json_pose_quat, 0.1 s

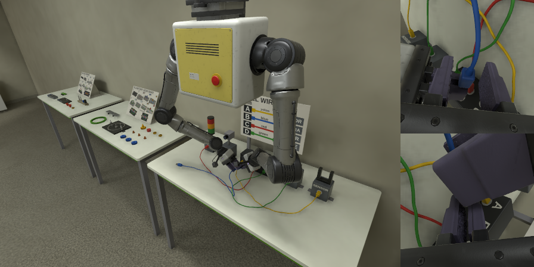R 216 16 102, 18 68 -71, 20 68 70, 7. L 170 37 105, 13 -73 -67, 16 68 -71, 35. Base. Camera -674 -573 876, 61 64 -47, 70 -72 -6
{"right": {"position": [0.216, 0.016, 0.102], "rotation": [0.048, 0.127, 0.916, 0.376], "gripper": 0.007}, "left": {"position": [0.170, 0.037, 0.105], "rotation": [0.093, 0.045, 0.913, -0.395], "gripper": 0.035}, "base": [0.000, 0.000, 0.000]}

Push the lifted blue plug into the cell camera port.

{"right": {"position": [0.217, 0.016, 0.102], "gripper": 0.000}, "left": {"position": [0.171, 0.033, 0.101], "rotation": [0.092, 0.044, 0.913, -0.395]}}
